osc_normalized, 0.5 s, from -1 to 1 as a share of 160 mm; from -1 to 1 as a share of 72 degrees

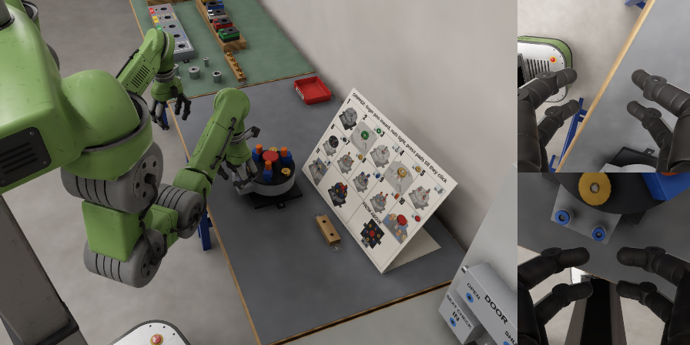R 458 14 103, 1 0 -100, 11 -99 0, 23, tips 19 -19 131, 18 19 130, -18 19 131, -18 -19 131. L 460 335 124, 0 0 -100, 100 7 0, 52, tips 19 34 146, 18 -34 147, -18 -33 146, -18 34 147. Base. Camera -75 -721 1012, 46 55 -70, 76 -65 -1

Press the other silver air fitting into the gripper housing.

[-0.163, -0.087, 0.336, 0.000, 0.003, -0.119, 0.64, 0.000, 0.000, 0.000, 0.000, 0.000, 0.000, 0.000, 0.000, 0.000, 0.000, 0.000, 0.000, -0.002, -0.001, 0.001, 0.000, 0.000, 0.000, 0.17, 0.000, 0.000, 0.000, 0.000, 0.000, 0.000, 0.000, 0.000, 0.000, 0.000, 0.000, 0.000, 0.000, 0.000, 0.000]
